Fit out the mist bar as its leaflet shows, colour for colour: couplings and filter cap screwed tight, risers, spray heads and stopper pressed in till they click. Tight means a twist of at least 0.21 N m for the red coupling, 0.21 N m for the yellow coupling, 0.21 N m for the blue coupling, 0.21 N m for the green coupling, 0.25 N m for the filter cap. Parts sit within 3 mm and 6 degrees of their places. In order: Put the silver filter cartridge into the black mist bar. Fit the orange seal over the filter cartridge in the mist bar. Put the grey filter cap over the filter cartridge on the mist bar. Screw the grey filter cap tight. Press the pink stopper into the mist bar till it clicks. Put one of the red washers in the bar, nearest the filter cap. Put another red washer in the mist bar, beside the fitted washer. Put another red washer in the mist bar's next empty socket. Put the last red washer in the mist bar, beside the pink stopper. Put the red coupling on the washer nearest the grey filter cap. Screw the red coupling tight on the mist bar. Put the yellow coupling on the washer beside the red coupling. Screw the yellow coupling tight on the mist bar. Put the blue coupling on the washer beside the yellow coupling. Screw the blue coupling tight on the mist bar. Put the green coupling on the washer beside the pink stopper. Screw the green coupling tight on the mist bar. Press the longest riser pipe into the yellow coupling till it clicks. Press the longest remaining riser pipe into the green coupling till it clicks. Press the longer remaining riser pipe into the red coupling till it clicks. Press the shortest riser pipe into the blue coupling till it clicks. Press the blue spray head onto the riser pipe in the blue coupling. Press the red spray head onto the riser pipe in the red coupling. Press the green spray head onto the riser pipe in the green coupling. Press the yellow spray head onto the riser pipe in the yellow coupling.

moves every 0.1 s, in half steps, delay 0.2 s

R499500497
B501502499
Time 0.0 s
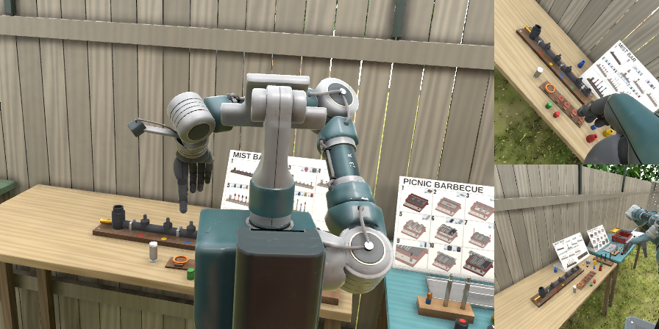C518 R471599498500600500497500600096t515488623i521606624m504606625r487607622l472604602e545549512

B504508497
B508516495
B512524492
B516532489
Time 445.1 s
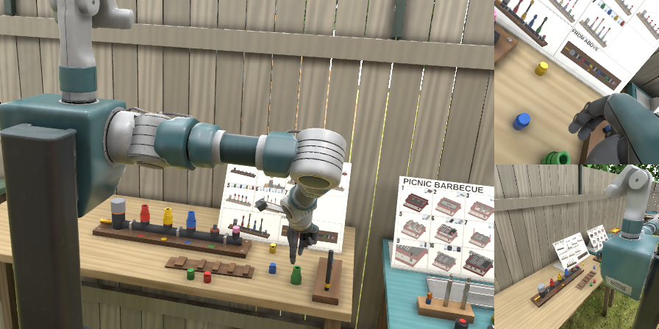C518 R542667566500600500531500595042t515518624i523575626m506575626r490540566l479539559e535567477

R502544496
R501536498
R501530498
R499520497
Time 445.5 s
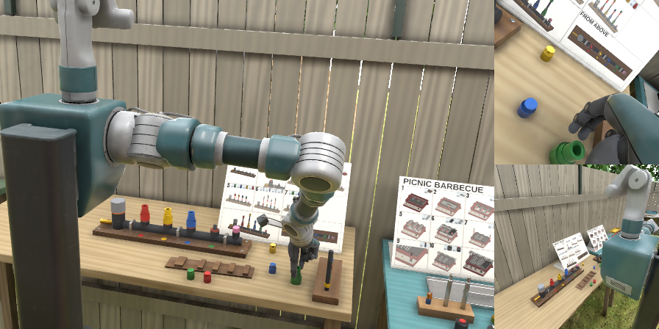C518 R543677565500600500531500595042t515518624i523575626m506575626r490540566l479539559e536571482

R498512499
hold
hold
hold
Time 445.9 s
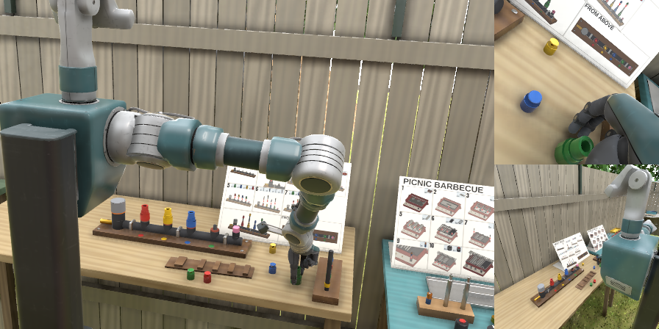C518 R543681565500600500531500595042t515518624i523575626m506575626r490540566l479539559e537573485

Rt500506500i500494500m500494500
hold
Ri500494500m500494500
Rt500504500i500494500m500494500
Rt500504500i500494500m500494500
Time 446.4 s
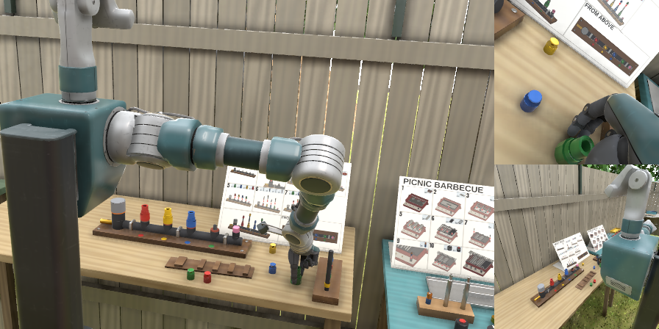C518 R543681565500600500531500595032t515523624i524570626m506570626r490540566l479539559e537573485

Rt500504500i500494500m500494500
Rt500501499i500498499m500498499
Rt501507498i500497498m500497498r500500499l500500499
Rt501513497i499495498m500495497r500500497l500500498
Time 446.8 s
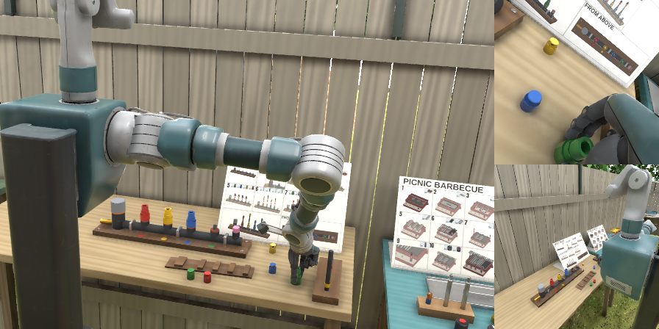C518 R543681565500600500531500595026t515524625i524565626m506565626r490540566l479539559e537573485

Rt501516496i499493498m500494497l500500497
Rt501515497r500500497
Rt501514497m500493498r500500497l501501497
Rr500500497
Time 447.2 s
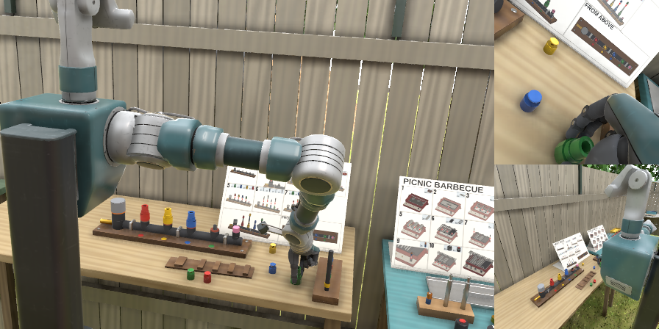C518 R544681565500600500531500595024t515526624i524565625m506565625r490540564l479539557e537573485

Rr500500497l501501498
Rr500501497l500500498
R498494499
R496486498r500501497l500500498
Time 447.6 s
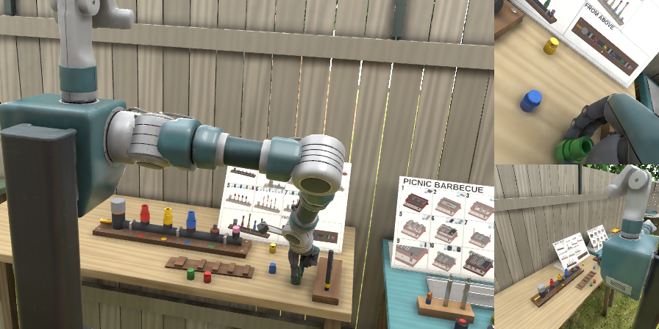C518 R543681565500600500531500595024t515526624i524565625m507565625r490540560l479540554e537573485

R496472498
R495458497
R494444499r500501499l500501499
R495430502
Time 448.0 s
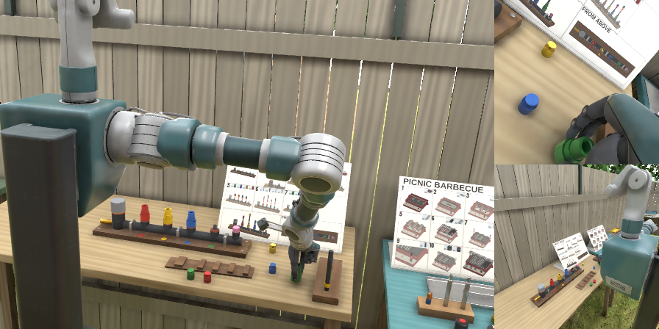C518 R543678565500600500531500595024t515526624i524565625m507565625r490541558l479540552e536572483

R492426503500498500500
R488432505500494500500r500501499l500501499
R482448509500486500500
R477466515500474500500
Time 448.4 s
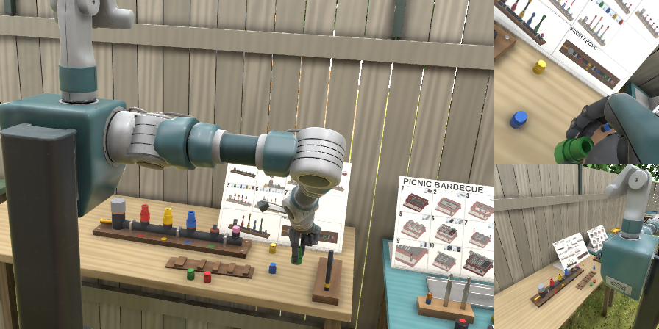C518 R543664566500600500530500595024t515526624i524565625m507565625r490542557l479541551e535567476

R472480520500466500500
R469490522500462500500
R466496523500460500500
R466500523500460500500
